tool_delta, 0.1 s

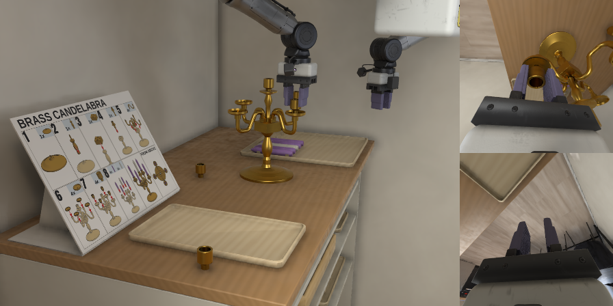R 482 272 1602, 0 100 0, 79 0 61, 28. L 179 222 1360, -1 100 0, -87 0 50, 29. Base. Camera 1321, 0 26 97, 100 -1 0

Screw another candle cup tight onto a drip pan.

R500500500500500500500 L499500500500500500515 B500500500
